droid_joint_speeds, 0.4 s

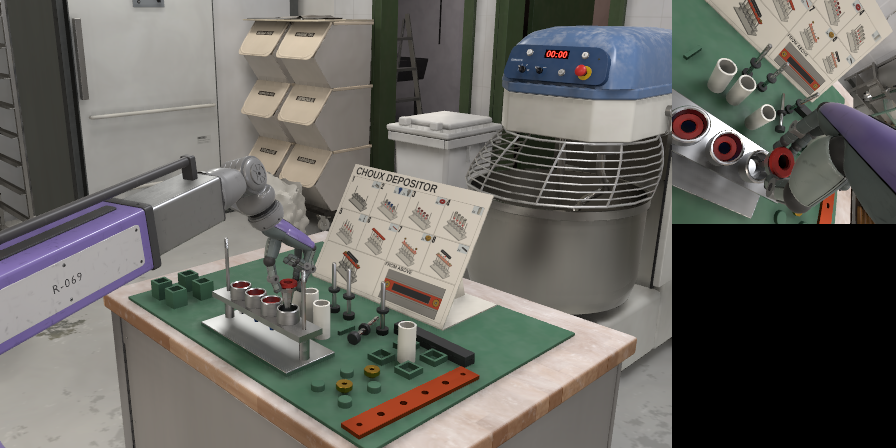R joints -18 95 141 -18 -72 24, 718 166 1055, -16 -11 -98, 98 -13 -15, 27, tips 15 25 122, 24 68 123, 6 67 123, -8 29 65, -17 31 58. Torso joints 712. Base. Camera -36 -784 1550, 65 70 -30, 74 -68 0

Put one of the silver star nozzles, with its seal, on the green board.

[0.00, 0.01, 0.001, 0.00, -0.01, 0.00, 0.87, 0.000, 0.000, 0.000, 0.000, 0.000, 0.000, 0.000, 0.000, 0.000, 0.000, 0.000, 0.000, 0.000, 0.000, 0.000, 0.000, 0.000, 0.000, 0.000]
